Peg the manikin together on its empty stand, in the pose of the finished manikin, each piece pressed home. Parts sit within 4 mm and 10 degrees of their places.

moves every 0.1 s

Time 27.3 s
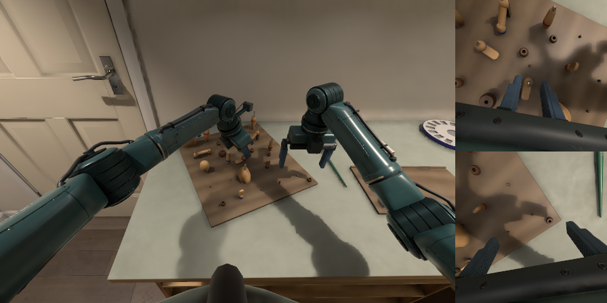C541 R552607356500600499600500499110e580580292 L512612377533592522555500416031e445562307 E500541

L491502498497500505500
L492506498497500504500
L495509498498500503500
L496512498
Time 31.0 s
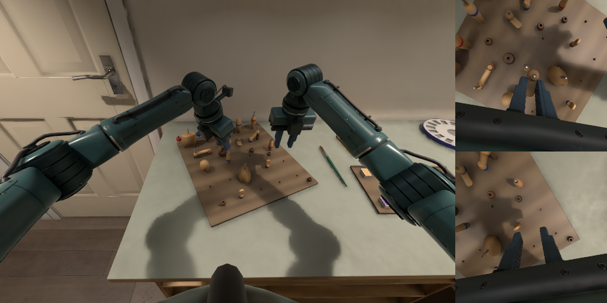C541 R538598371498599513600502505030e575567301 L494596367525594524568501426015e423559306 E500541

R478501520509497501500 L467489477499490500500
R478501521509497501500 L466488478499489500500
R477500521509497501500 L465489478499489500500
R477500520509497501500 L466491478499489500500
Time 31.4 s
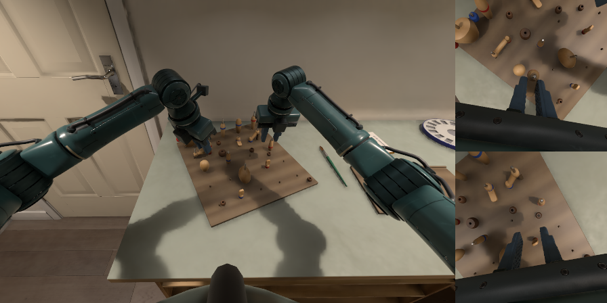C541 R529599380496597526600502509030e568567303 L480591358521594527578500438015e408560301 E500541

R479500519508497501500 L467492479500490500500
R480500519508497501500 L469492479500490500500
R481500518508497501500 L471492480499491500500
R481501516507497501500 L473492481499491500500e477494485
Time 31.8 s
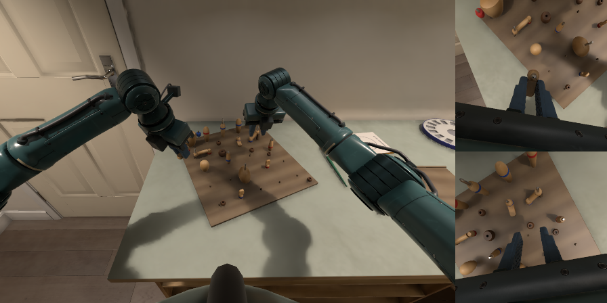C541 R520599388493593536599502514030e562565305 L467588349517594530586500450015e396560294 E500541

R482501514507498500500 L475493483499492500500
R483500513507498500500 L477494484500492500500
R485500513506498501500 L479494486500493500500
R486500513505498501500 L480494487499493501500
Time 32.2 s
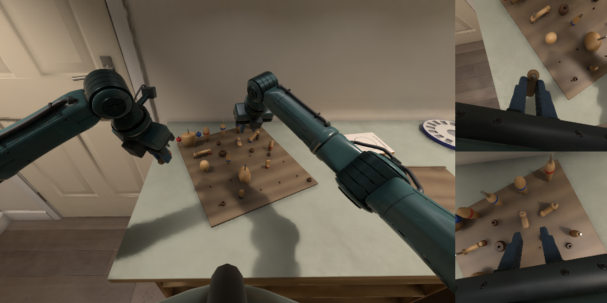C541 R514599393492590543599501517030e556564306 L458585343514594532591500459015e387558288 E500541

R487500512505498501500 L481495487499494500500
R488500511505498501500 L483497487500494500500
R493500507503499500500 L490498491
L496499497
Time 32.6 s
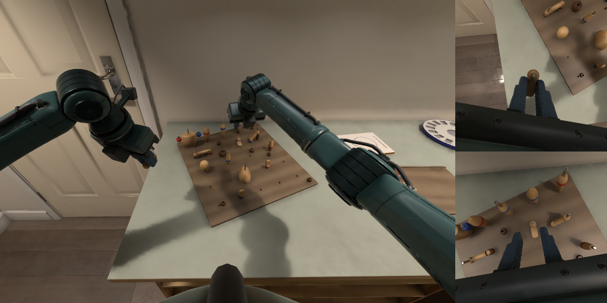C541 R509599398489587549598501520030e552563306 L450584338511594532595500467015e382557283 E500541

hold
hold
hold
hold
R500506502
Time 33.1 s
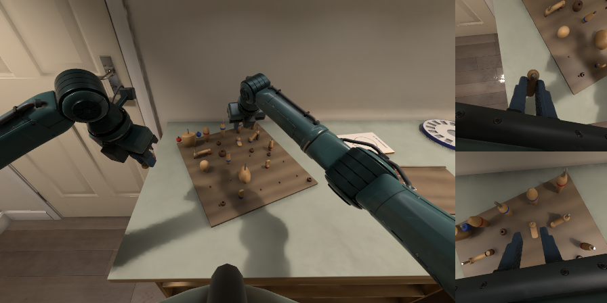C541 R508599398490586549598500520030e552563306 L450583338511594532595500467015e382557283 E500541

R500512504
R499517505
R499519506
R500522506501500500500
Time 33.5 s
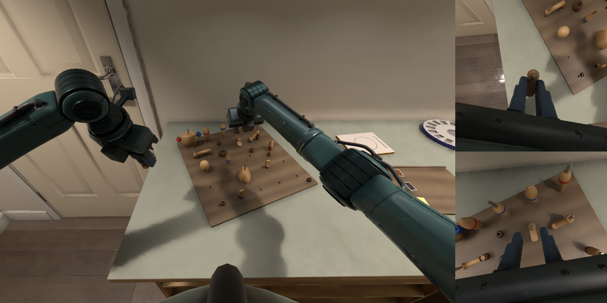C541 R508606400490587549598500519030e549563306 L450583338511594532595500467015e382557283 E500541

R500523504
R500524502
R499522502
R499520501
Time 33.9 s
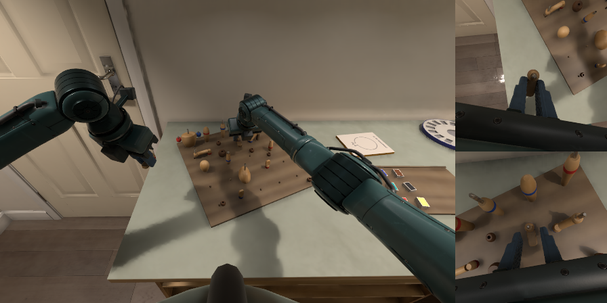C541 R508616402490586550598500520030e545565305 L450583338511594532595500467015e382557283 E500541

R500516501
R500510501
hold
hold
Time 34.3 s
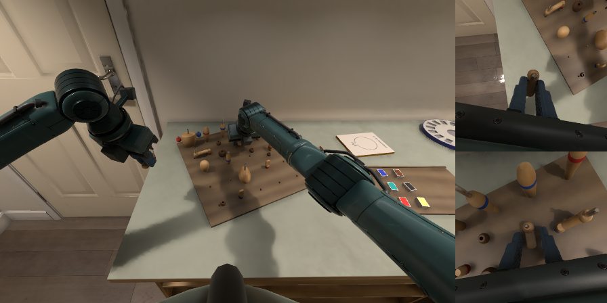C541 R508620402490586550598500520030e543565305 L450583338511594532595500467015e382557283 E500541

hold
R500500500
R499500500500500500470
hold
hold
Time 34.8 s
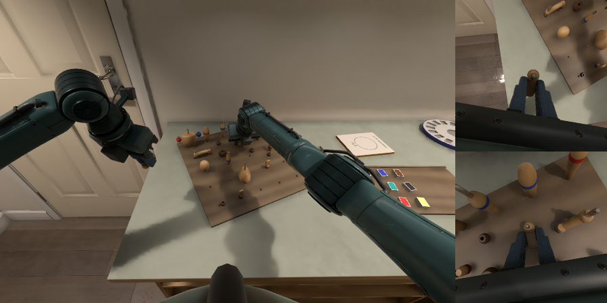C541 R508620402490586550598500520016e543565305 L450583338511594532595500467015e382557283 E500541

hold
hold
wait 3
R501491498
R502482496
